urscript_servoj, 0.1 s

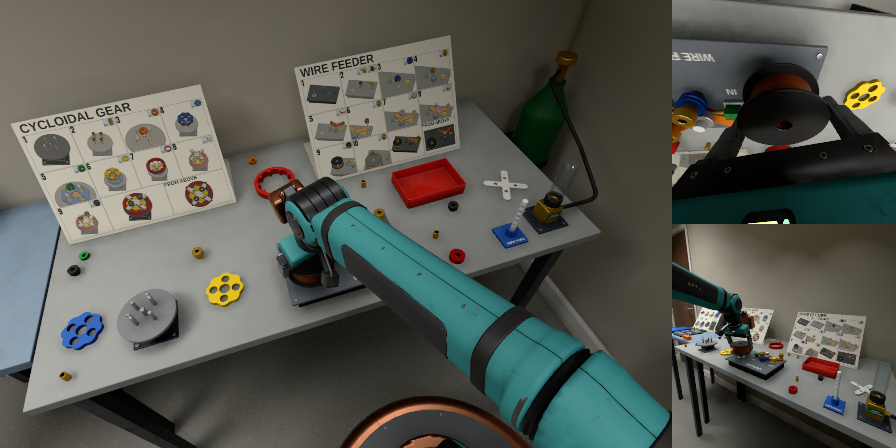R joints -24 -21 125 0 56 2, 475 180 96, 32 13 -94, -37 93 1, 99. Camera 16 186 734, 64 -10 -76, -22 -97 -6
servoj([-0.4133, -0.3660, 2.1736, -0.0060, 0.9803, 0.0386])
rq_move(24)

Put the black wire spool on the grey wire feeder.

servoj([-0.4117, -0.3621, 2.2007, -0.0050, 0.9487, 0.0366])
rq_move(48)
